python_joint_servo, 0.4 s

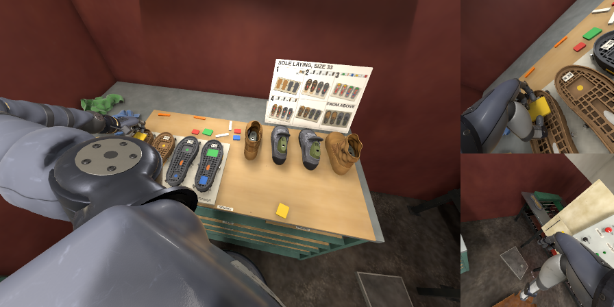R joints 71 91 -46 127 73 -91 57, 422 -421 364, 0 0 -100, 91 -42 0, 96, tips 15 -12 123, 21 106 124, 4 106 125, -13 107 122, -28 104 102. L joints 69 123 -119 96 138 -4 -43, 184 697 75, 4 5 -100, -87 -49 -6, 20, tips 17 -22 107, 17 -70 108, 6 -45 65, -10 -42 58, -22 -41 52. Torso joints 799. Base. Head 45 53. Camera 102 52 641, 42 42 -80, 70 -71 0
right.servo_j([1.243, 1.592, -0.806, 2.210, 1.278, -1.585, 1.002])
right.gripper.move(0.096)
right.move_thumb(0.015, -0.012, 0.123)
right.move_index(0.021, 0.106, 0.124)
right.move_middle(0.004, 0.106, 0.125)
right.move_ring(-0.013, 0.107, 0.122)
right.move_little(-0.028, 0.104, 0.102)
left.servo_j([1.209, 2.147, -2.077, 1.673, 2.417, -0.066, -0.754])
left.gripper.move(0.020)
left.move_thumb(0.017, -0.022, 0.107)
left.move_index(0.017, -0.070, 0.108)
left.move_middle(0.006, -0.045, 0.065)
left.move_ring(-0.010, -0.042, 0.058)
left.move_little(-0.022, -0.041, 0.052)
torso.move(0.799)
base.move(0.000, 0.000, 0.000)
head.move(0.780, 0.932)

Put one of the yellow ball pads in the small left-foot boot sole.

left.servo_j([1.255, 2.116, -2.147, 1.614, 2.420, -0.032, -0.726])
left.gripper.move(0.005)
left.move_thumb(0.016, -0.025, 0.106)
left.move_index(0.018, -0.065, 0.106)
left.move_ring(-0.010, -0.041, 0.058)
left.move_little(-0.021, -0.041, 0.052)
